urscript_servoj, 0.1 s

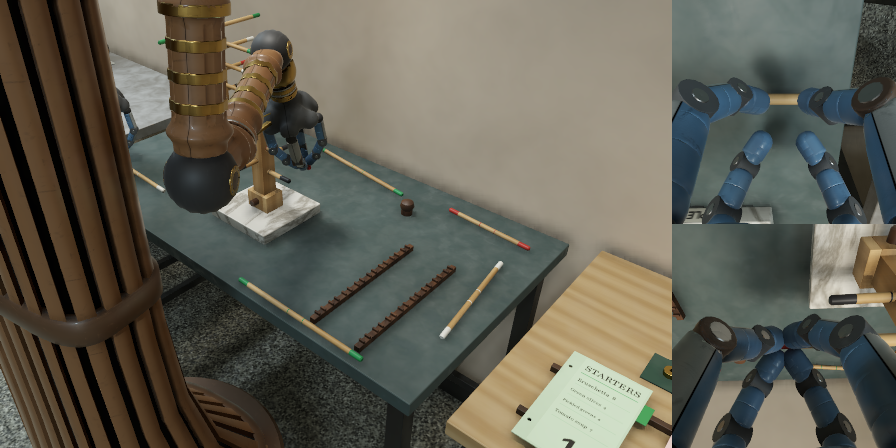R joints -19 -17 -4 120 -10 -90 -12, 449 -124 973, 25 -6 -97, 82 55 18, 7, tips 0 -13 176, 14 -3 177, -2 14 177, -14 3 177. L joints -80 -33 79 77 34 -73 -65, 461 560 817, 0 0 -100, -55 84 0, 40, tips 0 30 179, 30 0 179, 0 -30 179, -30 0 179. Torso joints 657. Camera -573 -857 1657, 70 44 -56, 53 -84 1
servoj([-0.3240, -0.2904, -0.0724, 2.0877, -0.1697, -1.5785, -0.2017]) # right
rq_move(246) # right
set_thumb([0.000, -0.013, 0.176]) # right
set_index([0.014, -0.003, 0.177]) # right
set_middle([-0.002, 0.014, 0.177]) # right
set_ring([-0.014, 0.003, 0.177]) # right
servoj([-1.4034, -0.5756, 1.3847, 1.3377, 0.5945, -1.2715, -1.1312]) # left
rq_move(203) # left
set_thumb([0.000, 0.030, 0.179]) # left
set_index([0.030, 0.000, 0.179]) # left
set_middle([0.000, -0.030, 0.179]) # left
set_ring([-0.030, 0.000, 0.179]) # left
set_torso([0.657])

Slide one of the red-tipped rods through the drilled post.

servoj([-0.3273, -0.2831, -0.0814, 2.0819, -0.1731, -1.5810, -0.1909]) # right
rq_move(255) # right
set_thumb([0.000, -0.007, 0.173]) # right
set_index([0.004, 0.000, 0.170]) # right
set_middle([0.000, 0.003, 0.171]) # right
set_ring([-0.003, 0.000, 0.170]) # right
set_thumb([0.000, 0.029, 0.179]) # left
